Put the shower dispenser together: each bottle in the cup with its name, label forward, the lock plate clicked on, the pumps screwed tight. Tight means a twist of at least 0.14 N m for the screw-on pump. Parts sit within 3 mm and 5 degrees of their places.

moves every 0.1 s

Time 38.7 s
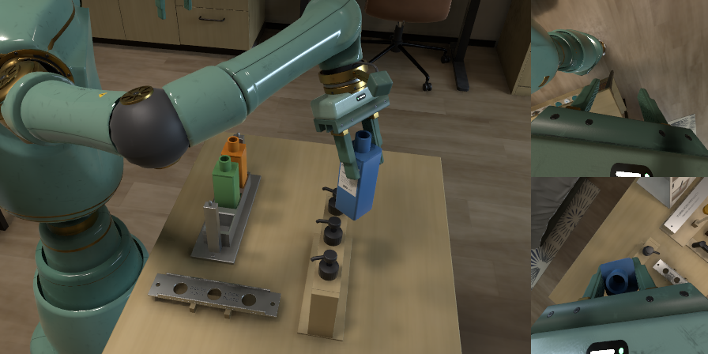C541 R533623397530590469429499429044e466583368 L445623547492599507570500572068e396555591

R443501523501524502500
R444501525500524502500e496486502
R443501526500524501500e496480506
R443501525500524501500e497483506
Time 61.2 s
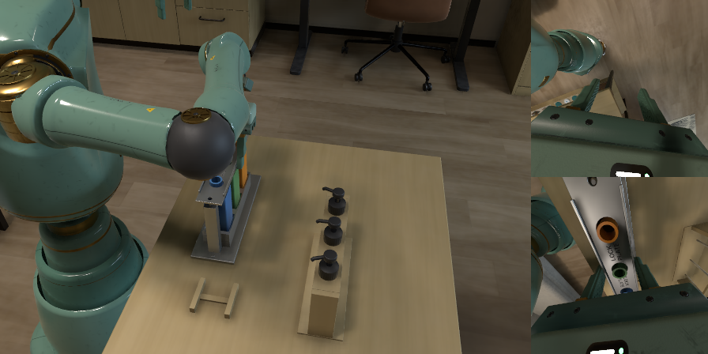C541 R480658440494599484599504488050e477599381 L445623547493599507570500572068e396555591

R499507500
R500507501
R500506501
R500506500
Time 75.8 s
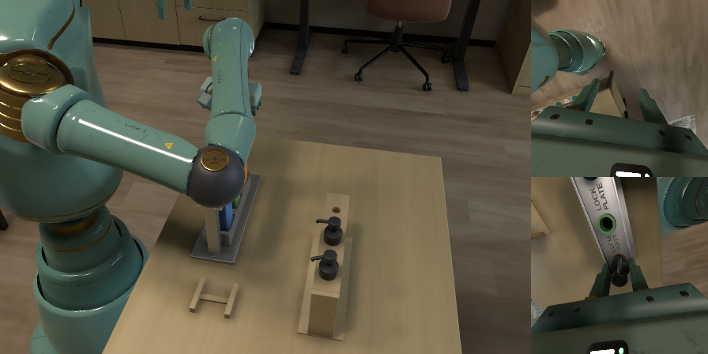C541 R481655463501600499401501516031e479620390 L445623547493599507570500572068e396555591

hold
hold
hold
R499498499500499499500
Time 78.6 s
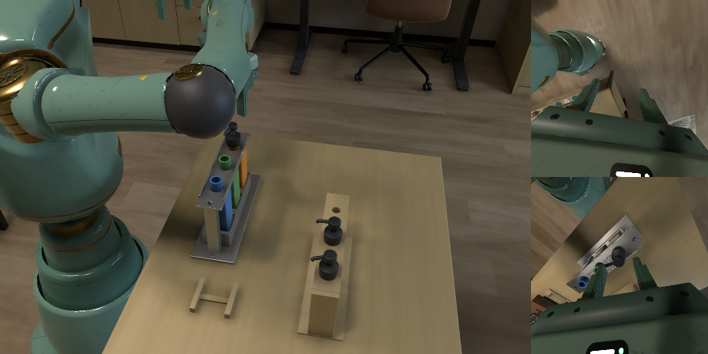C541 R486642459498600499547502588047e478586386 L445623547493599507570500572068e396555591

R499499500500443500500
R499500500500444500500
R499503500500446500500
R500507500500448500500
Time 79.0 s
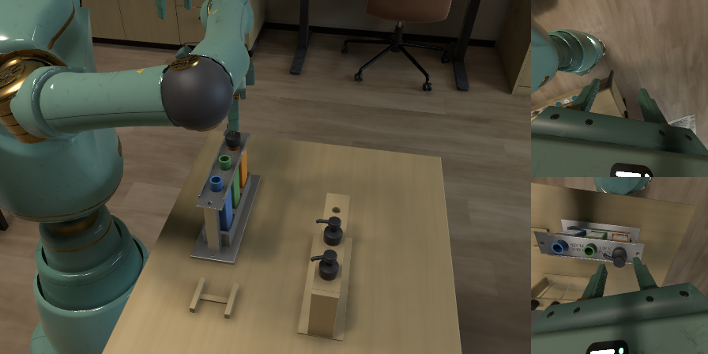C541 R484643461500600498469502595047e477583387 L445623547493599507570500572068e396555591

R500516500500454500500
R499525500500461500500
R499526500500469500500
R499520500501477500480
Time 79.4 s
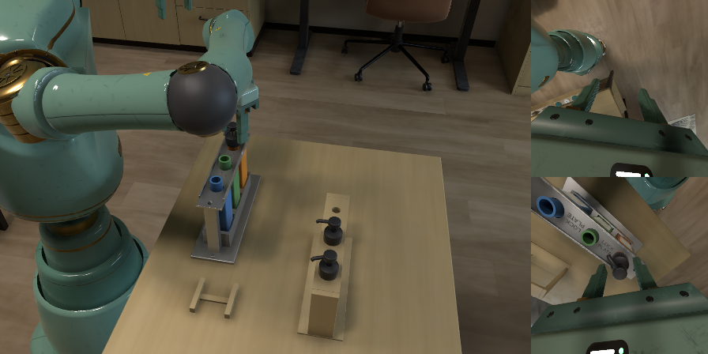C541 R483653463500600498424502565047e478586388 L445623547493599507570500572068e396555591

R499511500501488500500
R499503500500496499500
R500502500
R500502500500503500500
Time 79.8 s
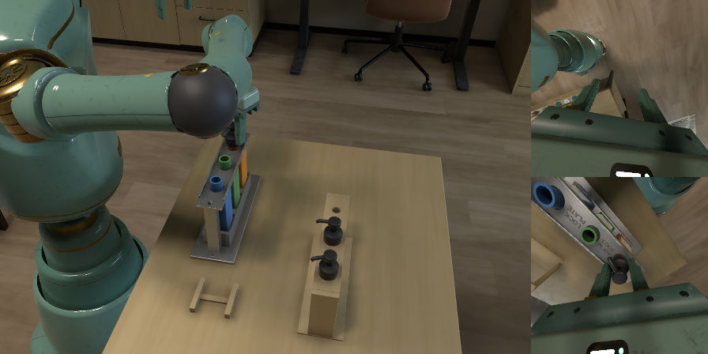C541 R482654463501600498420502560031e478587388 L445623547493599507570500572068e396555591

R500502499500513500493
R500502499500526500504
R500502499500541501500
R500503499500552501500
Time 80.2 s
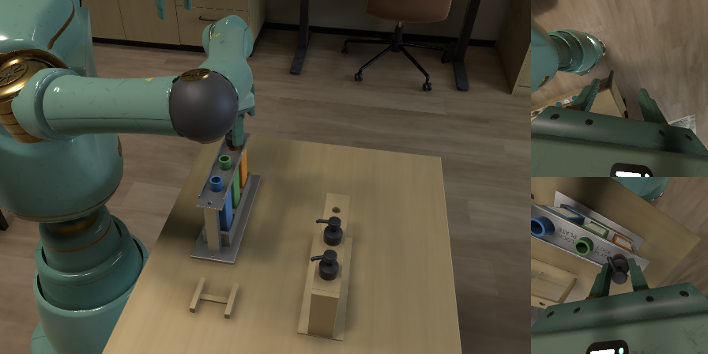C541 R484654462500600498453502588031e479588387 L445623547493599507570500572068e396555591

R500503499500557501500
R500503500500558500500
R500503500500558500500
R500503500500558500500
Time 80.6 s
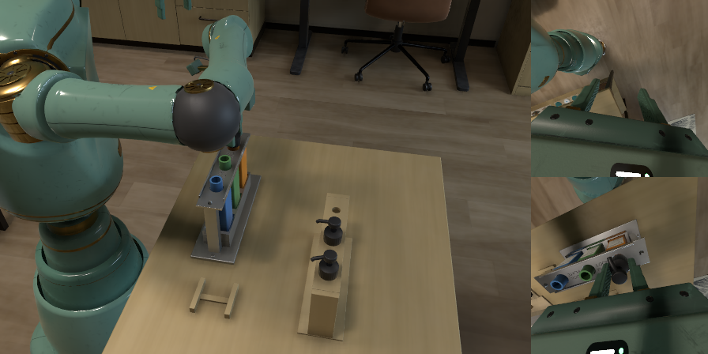C541 R486654459499600498534502594031e479592387 L444623547493599507570500572068e396555591

R500503500500558501500
R500503500500557501500
R500503500500557500500
R500503500500558500500
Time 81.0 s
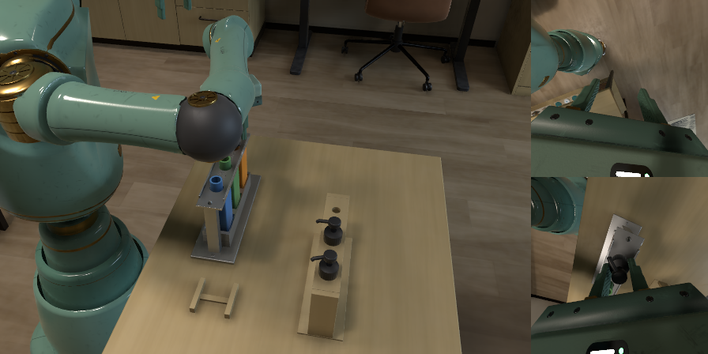C541 R485654457498600500592502539031e480596387 L444623547493599507570500572068e396555591

R500503500500558500500
R500503500500558500500e501517499
R500502501500558500500
R500502501500558500500
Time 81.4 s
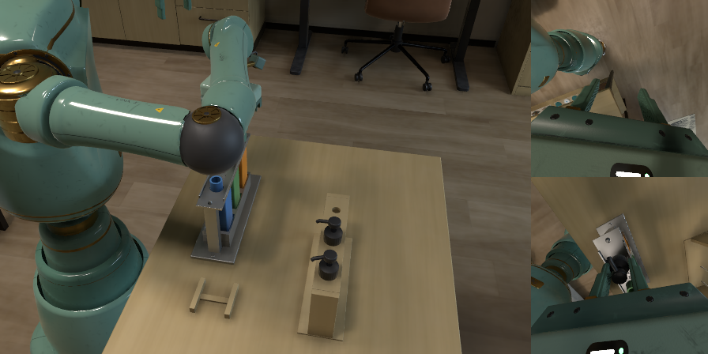C541 R482654455498600501595502468031e480602387 L444623547493599507570500572068e396555591

R500502500500558500500
R500503500501558500500
R500503500501558500500
R500503500500558500500
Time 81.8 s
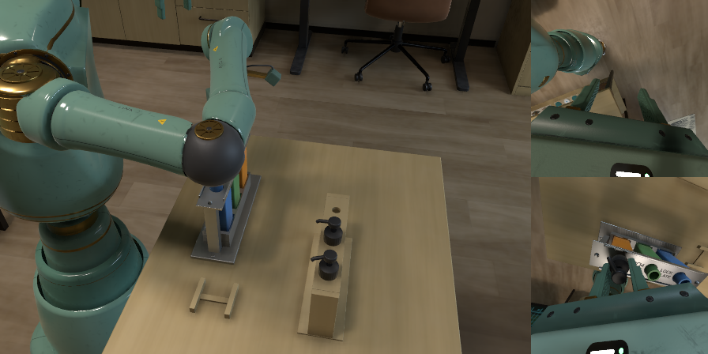C541 R479655456500600503540502408031e480607387 L444623547493599507570500572068e396555591

R500503500500557501500
R501503500500557501500
R501503500500558500500
R500503500500558500500
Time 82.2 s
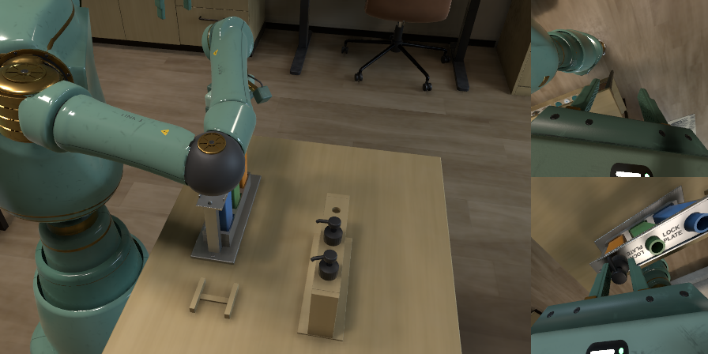C541 R478655459502600501450502413031e480613388 L444623547493599507570500572068e396555591

R500503500500558500500e498521503
R500503500500558500500e499516503
R500503500500557500500e499509501
R500502500500554501500e499505500
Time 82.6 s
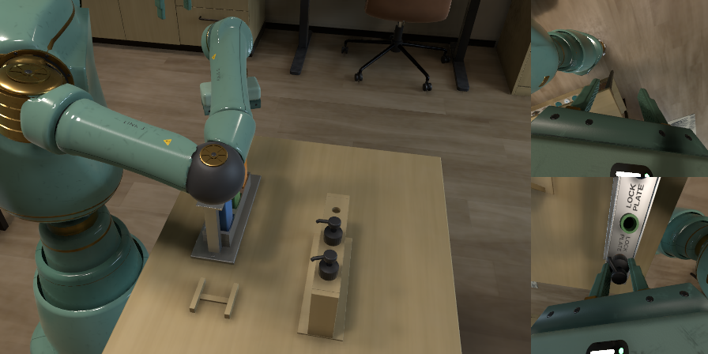C541 R479655462503600500403502477031e480618389 L444623547493599507570500572068e396555591

R501502499500543501500
R500502499500531500500
R500502499500518500500
hold
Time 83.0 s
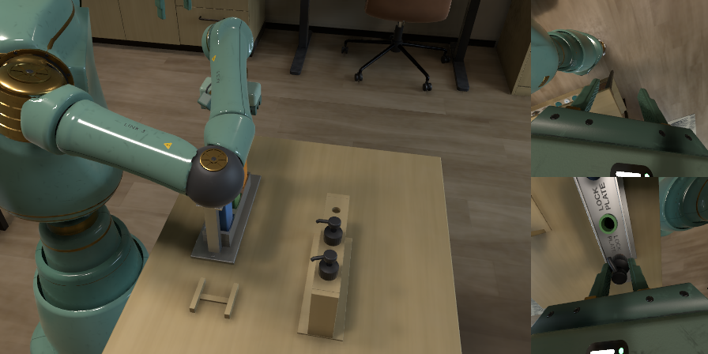C541 R481655462502600499401502515031e479620389 L444623547493599507570500572068e396555591

hold
hold
R500502500500501500516
hold
hold
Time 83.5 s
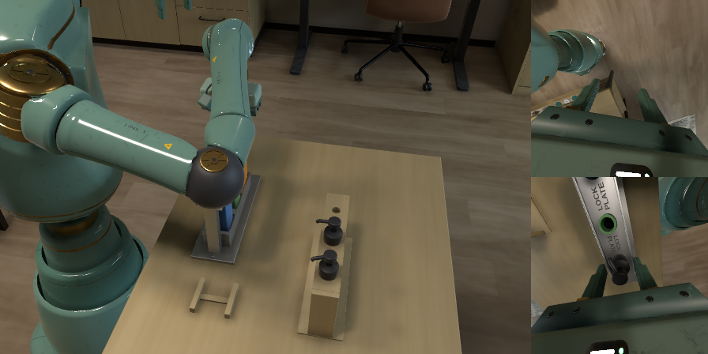C541 R481655463502600499401502515047e479621389 L445623547493599507570500572068e396555591

hold
R499496499500493500500
R499489500500481500500
R500481500500467500500
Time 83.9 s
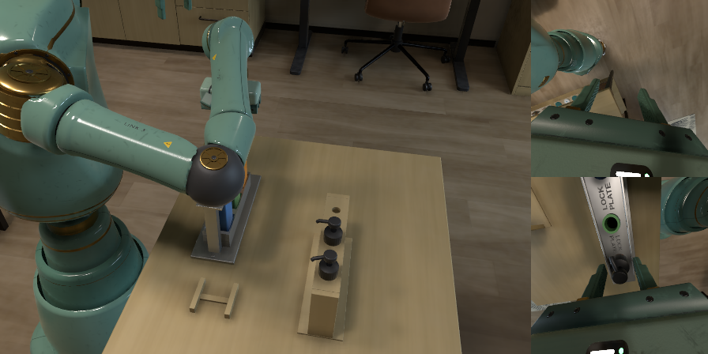C541 R480654462502600499400502503047e480618389 L445623547493599507570500572068e396555591

R500474501500454500500
R500475501500446500500
R500482501500445500500
R500489500500445500500
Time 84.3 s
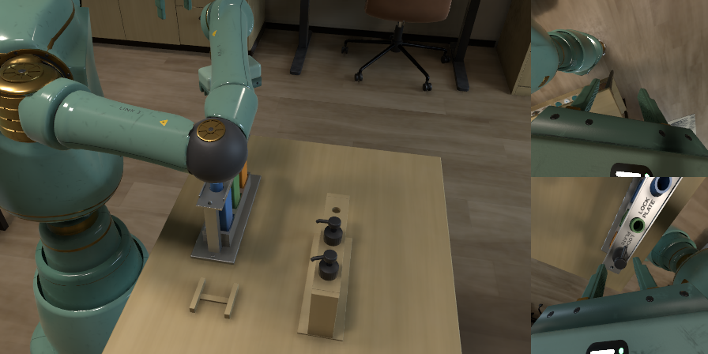C541 R479644461502600501424502435047e481607389 L445623547493599507570500572068e396555591

R500495499500444500500
R499498499500444500500
R499499499501444500500
R500499499501444500500
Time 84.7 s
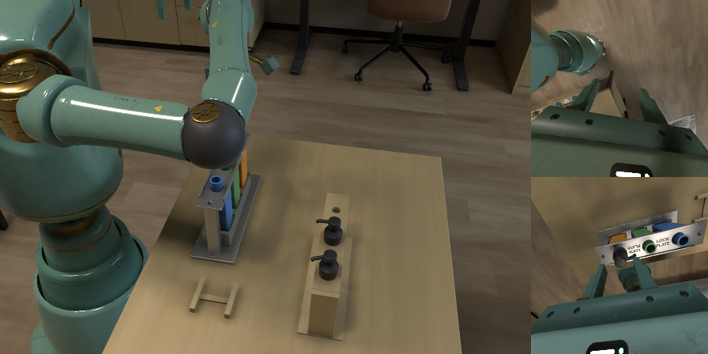C541 R479643458501600502497502400047e480600388 L445623547493599507570500572068e396555591

R500500499500444500500
R500500499500443499500
R499500500500444500500
R499502500500445500500
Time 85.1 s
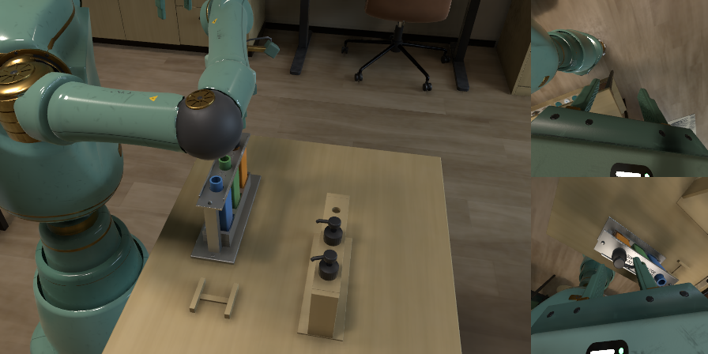C541 R481643455499600502572502430047e480595387 L445623547493599507570500572068e396555591

R500508500501443500500
R500516500501444500500
R500524500500445500500
R499524500500452500500
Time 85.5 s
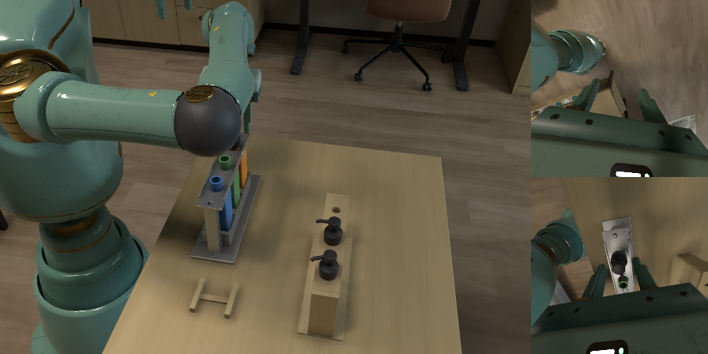C541 R484650456497600501600502506047e479594387 L445623547493599507570500572068e396555591

R499519500500464500500
R499511499501478500479
R499504499501490500500
hold
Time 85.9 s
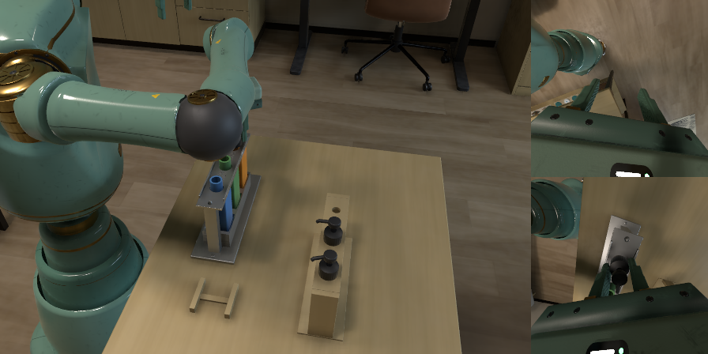C541 R485655457497600501591502542031e479596386 L445623547493599507570500572068e396555591

hold
R500500500500508500500
R500500500500520500494
R500500500499534500500
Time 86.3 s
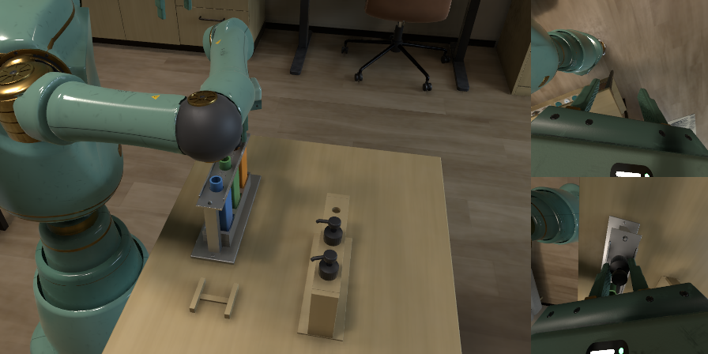C541 R484655456497600501596502529031e480596386 L445623547493599507570500572068e396555591

R499500500499546500500
R499500500500554500500
R499500500500555500500
R500500500500556500500
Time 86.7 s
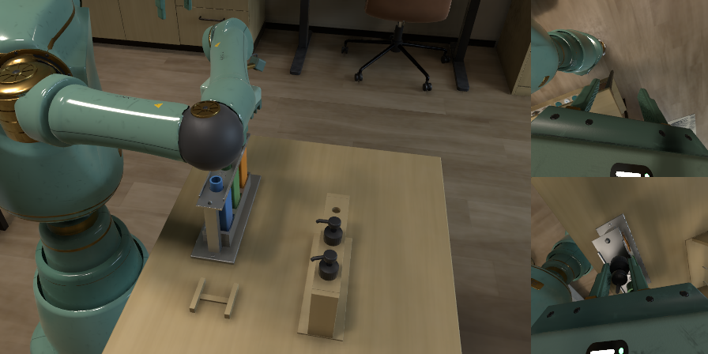C541 R482655455498600502594502467031e480600386 L445623547493599507570500572068e396555591

R500500500500556500500
R500500500500557500500
R500500500500557500500
R500500500500556500500
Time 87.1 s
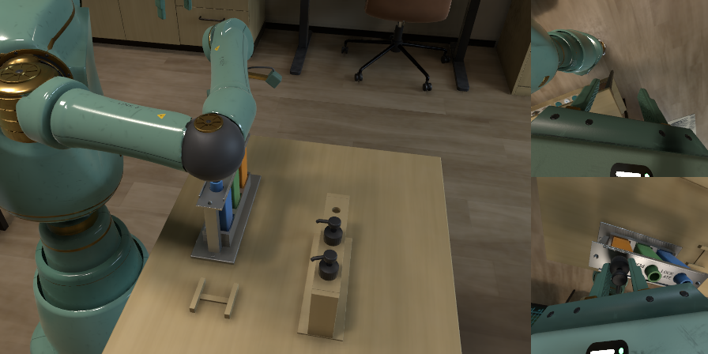C541 R479655456500600502529502404031e480605387 L445623547493599507570500572068e396555591

R500500500500556500500e500518501
R499500500500557500500
R499500501500556500500
R499500501501557500500
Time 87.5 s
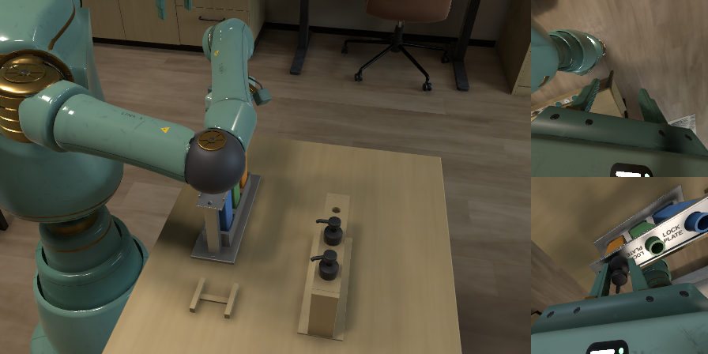C541 R478656459502600501449502414031e480612387 L445623547493599507570500572068e396555591

R500500501501556500500
R500500500500556500500
R500500500500555500500
R500500500500548500500
